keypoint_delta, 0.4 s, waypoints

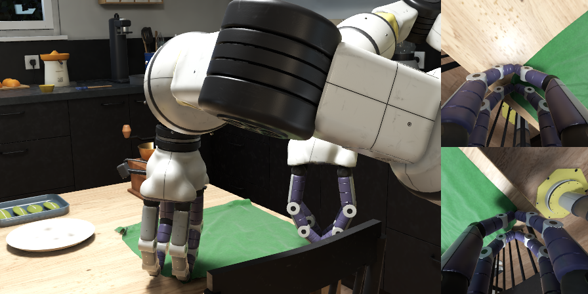R 210 450 1148, -2 99 -10, 97 0 -22, 0, tips 29 -10 235, 29 12 235, -29 11 235, -29 -8 235. L -107 452 1007, -10 100 2, 21 0 98, 0, tips 29 7 235, 29 -11 236, -29 -12 235, -29 11 235. Camera 1232, 0 21 98, 100 2 0

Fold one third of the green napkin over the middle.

R503444494498501505496501499t500525487i500465481m500467483r500535481 L503450494495500498501501497t500475488i500536481m500535482r500467482
